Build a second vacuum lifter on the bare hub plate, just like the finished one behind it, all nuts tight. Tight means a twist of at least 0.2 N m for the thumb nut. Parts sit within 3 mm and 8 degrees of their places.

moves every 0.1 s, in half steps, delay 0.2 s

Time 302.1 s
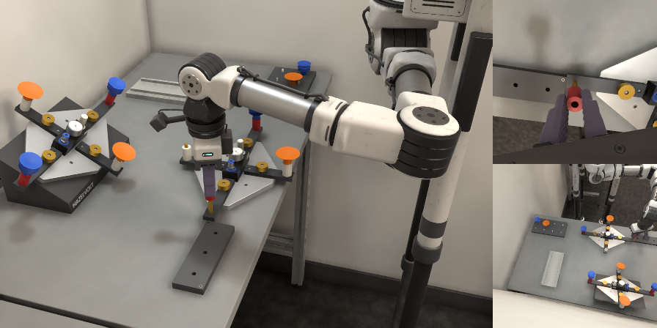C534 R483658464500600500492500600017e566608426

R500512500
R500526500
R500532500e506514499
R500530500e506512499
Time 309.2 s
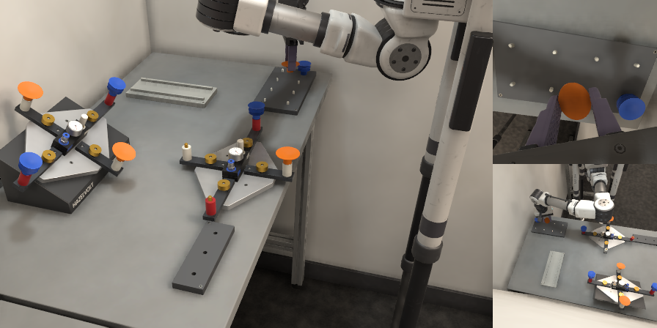C534 R531656602500600500493500600035e490588523

R443490408e517494383
R442494409e524504386
R443496408e531510387
R443498408e538510387
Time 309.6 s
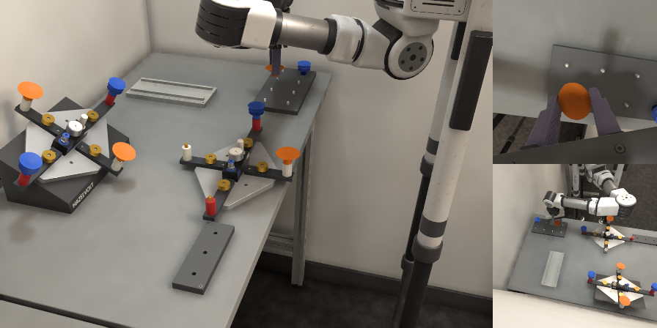C534 R519652583500600500492500600035e491586499

R443498408e545512395
R443498408e551512401
R442498406e556512409
R442496409e557514415
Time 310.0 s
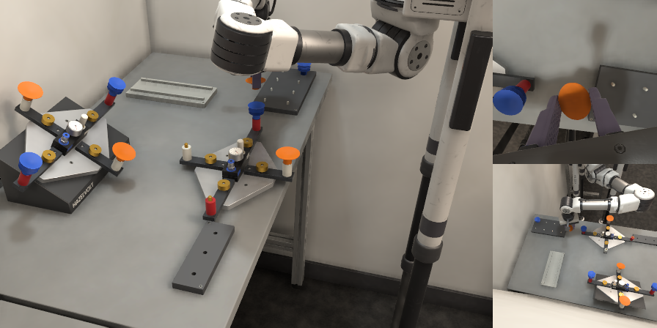C534 R506651563500600500492500600035e499589475

R442496409e557514427
R443498408e560508432
R443498408e558510440
R442498406e554512450
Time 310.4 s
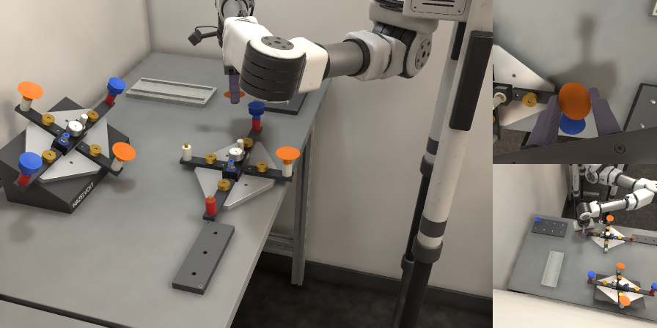C534 R492651541500600500493500600035e515593452

R443500408e551512456
R445504414e542510466
R450508423e535512473
R462514439e524512481
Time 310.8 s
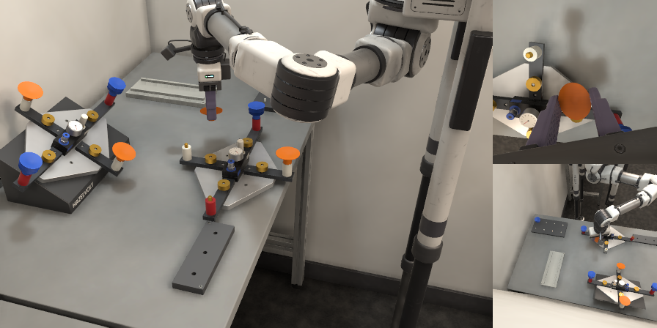C534 R481651523500600500492500600035e524595445

R476518459e514510489
R488512479
hold
R500500500
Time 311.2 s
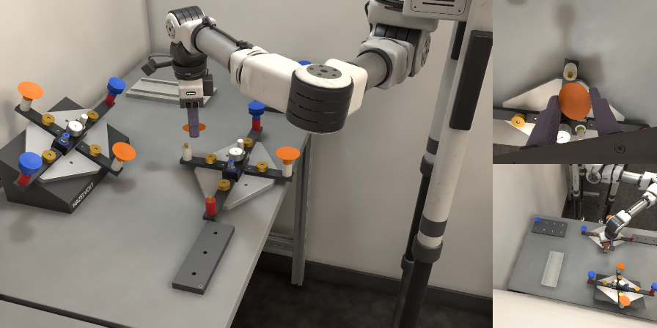C534 R473654512500600500492500600035e529597440

R500500500
R497502499500500500490
R483506498
R469512499
R477514500
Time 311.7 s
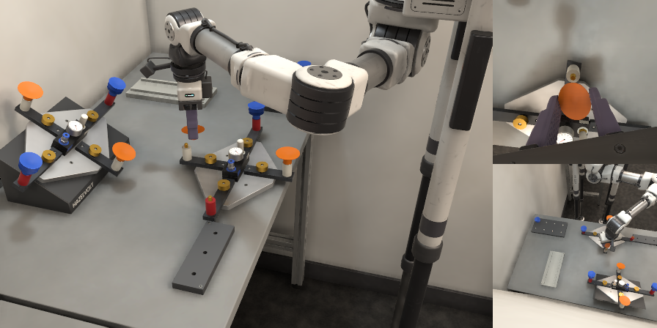C534 R471654511500600500492500600035e529598440

R491514501
R500514500501500502490
R502514499501500502490
R500510500500500500490
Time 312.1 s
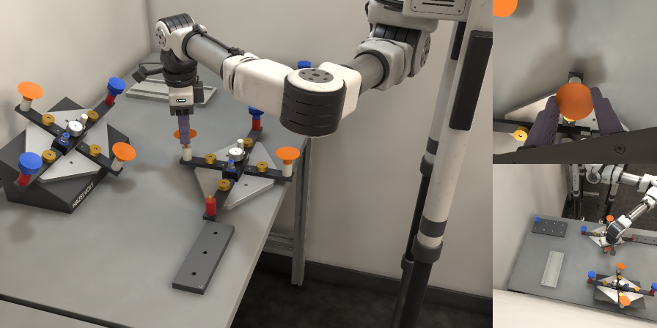C534 R468657512500600500492500600039e527599442

R500506500500500500490
R500502500500500500490
R500500500500500500490
R500500500500500500490
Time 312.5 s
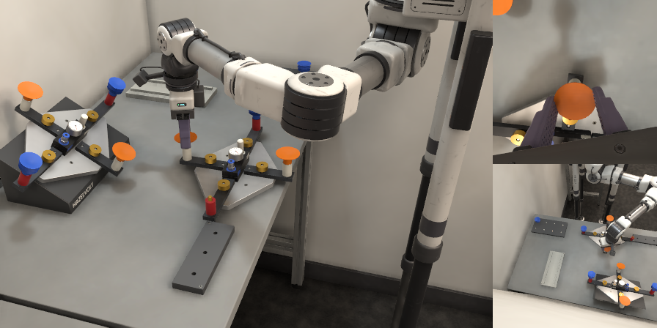C534 R468659512500600500492500600045e527601441

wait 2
R500504500
R500510500
R500518500
R500526500
R500526500
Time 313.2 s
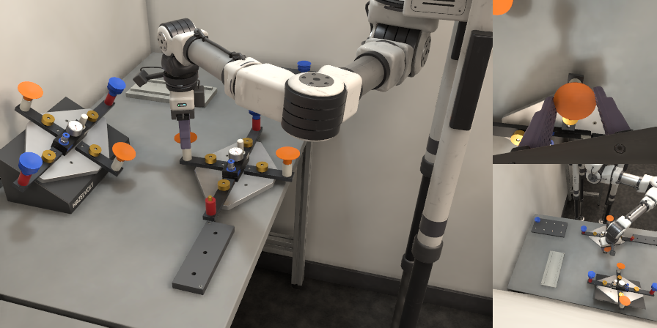C534 R468659511499600500492500600047e527601441

R500524500
R500510500501500497500e502496499
R500498500
R502494499
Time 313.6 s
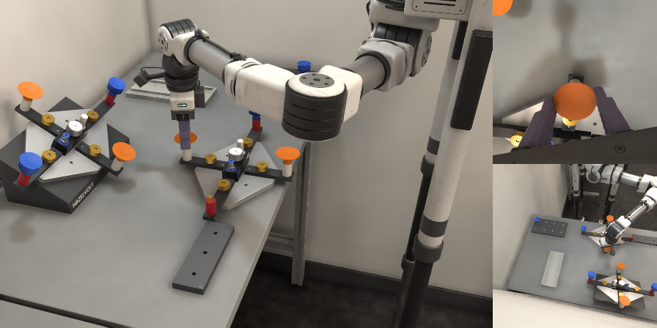C534 R468659512499600500492500600047e527601441

hold
hold
R500494500500500500512
hold
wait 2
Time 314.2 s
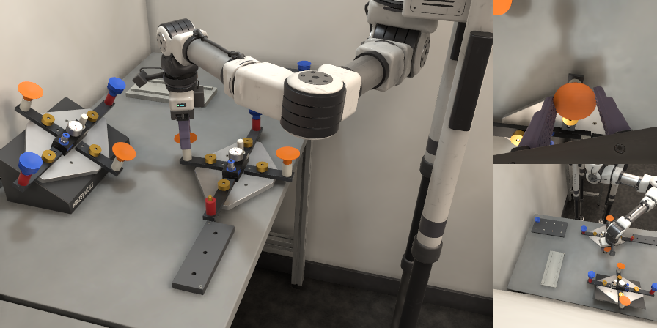C534 R468659512500600499493501600047e527600441

hold
hold
hold
hold
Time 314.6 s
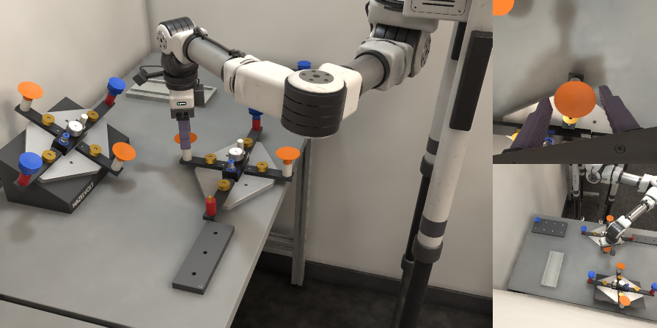C534 R468658511500600500492500600059e527600441

R505482504
R510464513500500500493
R523462535
R537470559e481478516
R550482577e472480523
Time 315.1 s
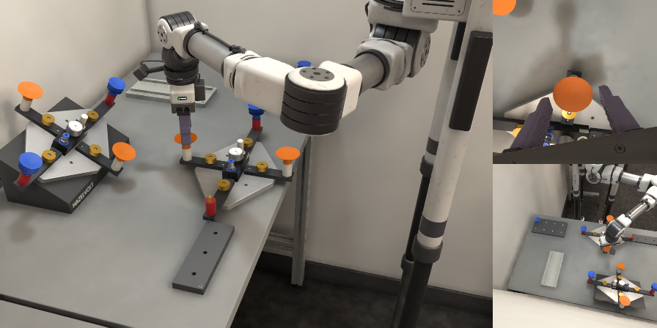C534 R469655513500600500492500600059e527598442

R557490585e464484530
R559496588e459488536
R557498589e454486544
R557500589e451488550
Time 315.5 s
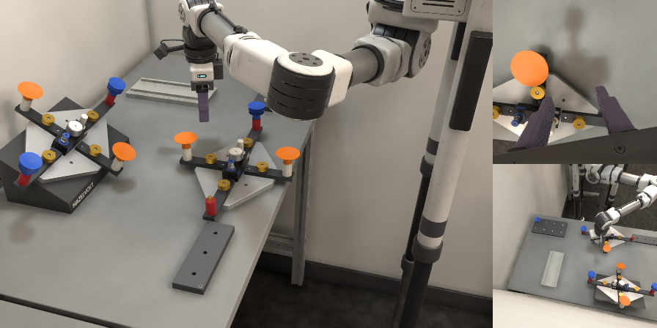C534 R481650530500600499492501600052e519593449

R559500588e449488555
R559500588e447490564
R559500588e448486573
R557500589e449486579
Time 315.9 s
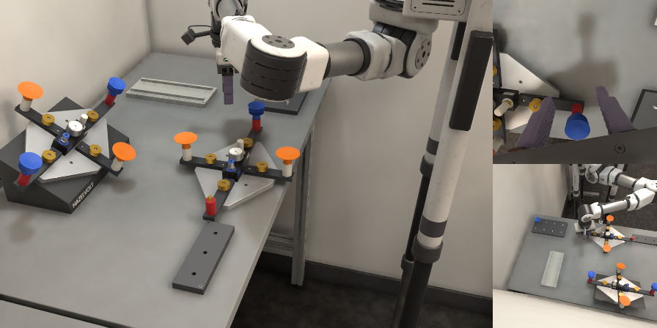C534 R492650547500600499492500600052e511591457

R557500589e451486587
R559500588e455486596
R559500588e459488601
R557500589e465490602
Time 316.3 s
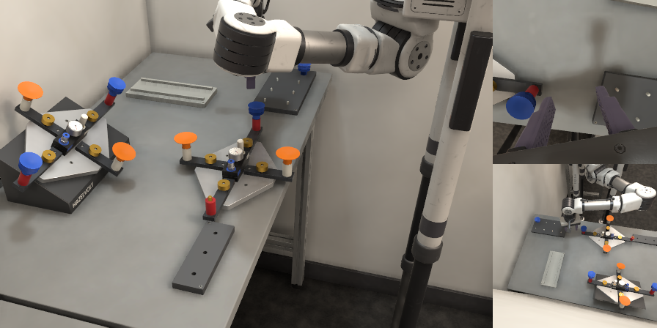C534 R505650566500600500492500600052e499588475

R557500589e472490607
R557500589e480488607
R559500588e487492612
R557500589e494494612
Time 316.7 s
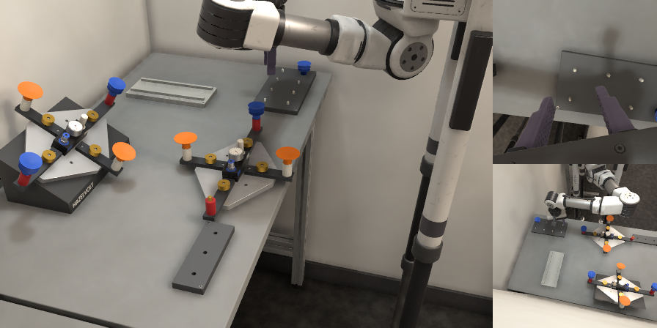C534 R518650585500600500492500600052e492585498

R557500589e502496610
R557504589e508500609
R557512585e516502606
R551524579
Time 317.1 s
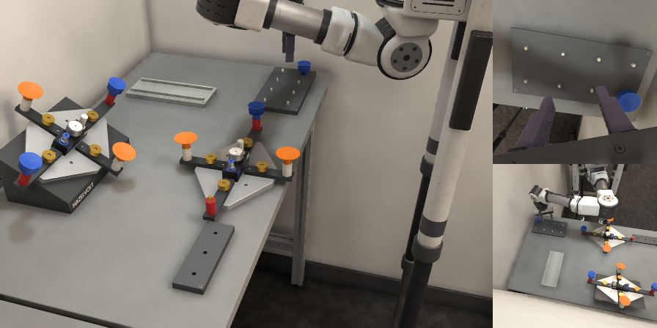C534 R531650604500600500492500600052e491584523

R545534569
R530540547
R516538523
R505524509
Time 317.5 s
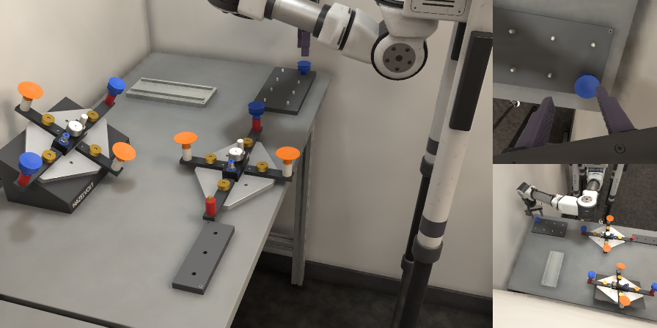C534 R544656622500600499493501600052e495588547

R501508502
hold
hold
R495514499e498500497
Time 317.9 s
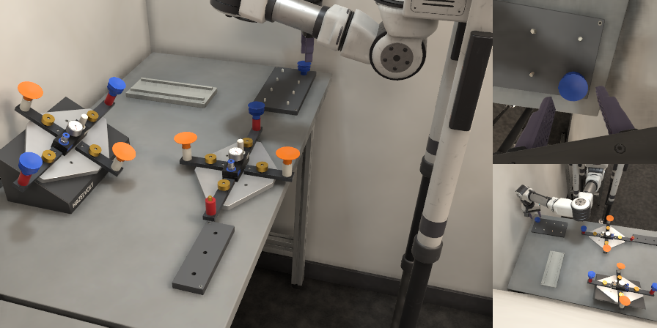C534 R545660624500600500492500600052e495589548

R489530497e495510496
R492540498e495520499
R497540499e498520504
R500526500e499512503
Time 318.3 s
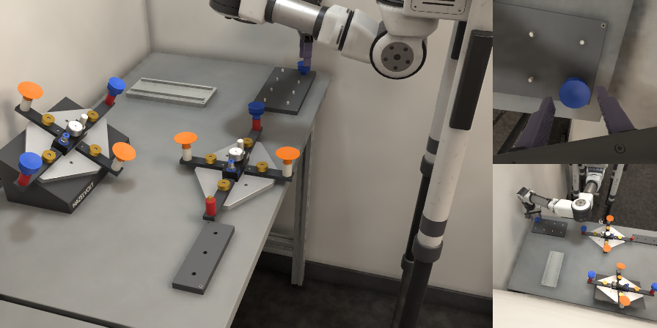C534 R544664624500600500493500600052e495590548

Re500502500
hold
R500498500500500500475
hold
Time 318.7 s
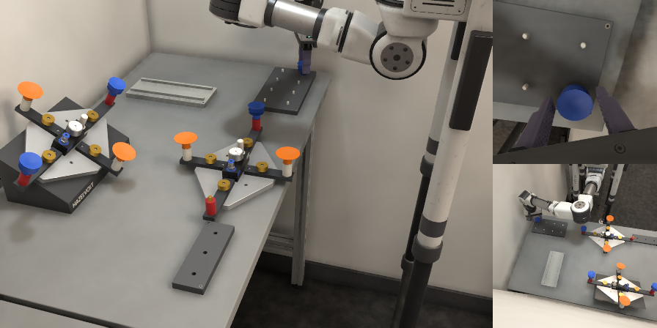C534 R544669624500600500493500600052e495593548

R500500500
hold
hold
hold
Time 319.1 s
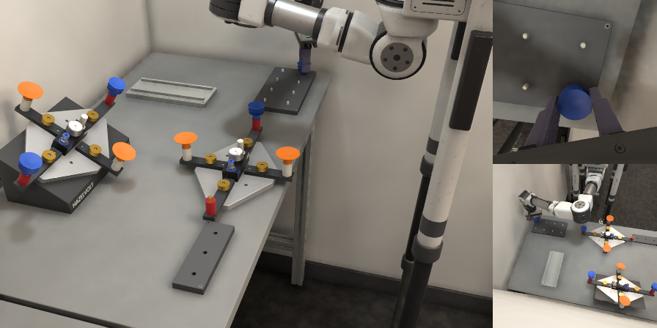C534 R544668624500600500493500600033e495593548

hold
hold
R500480500500500500496
R498456497
R494434485e499462475
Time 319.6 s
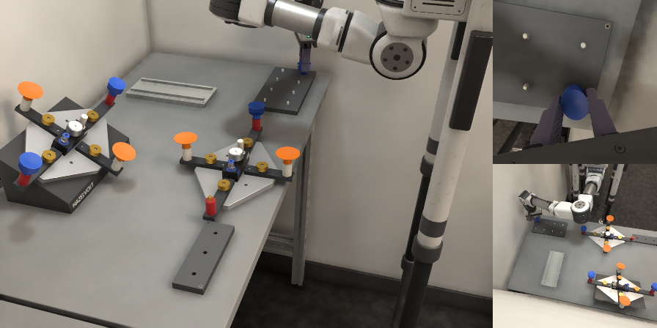C534 R544668624500600500493500600029e495592548

R488426468
R475432443
R467448420e486472409
R461466407e486480394
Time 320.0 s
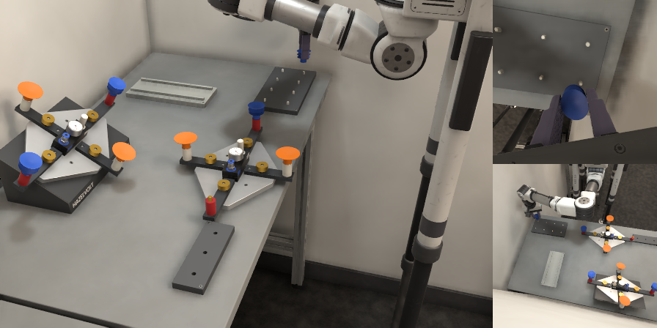C534 R542654619500600500493500600028e493585539

R458482402e490490388
R459492399e495498382
R461498398e503504380
R461500398e511510377
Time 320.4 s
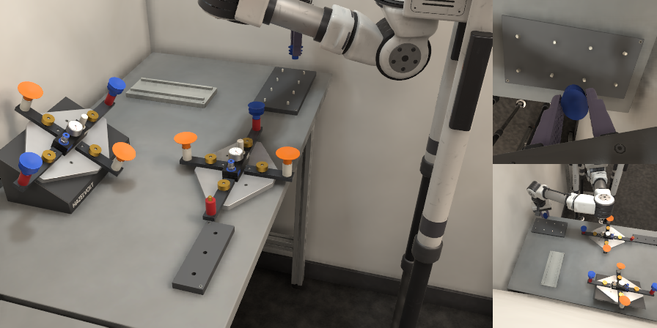C534 R533647599500600501493499600028e491582514

R461498398e520512377
R461498398e531514375
R462498397e543514375
R462498397e552520379
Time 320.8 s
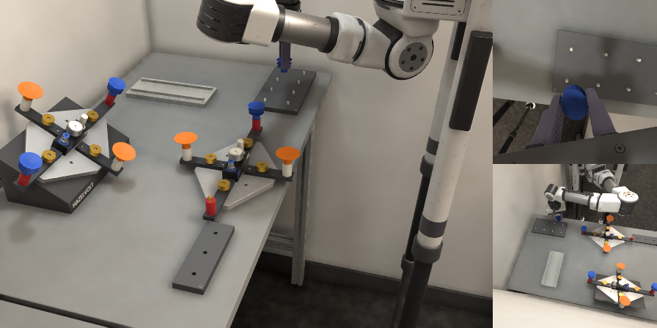C534 R524647577500600501493499600028e495585487

R463498399e561522383
R465500397e571524388
R465500397e578528396
R465498397e585530404
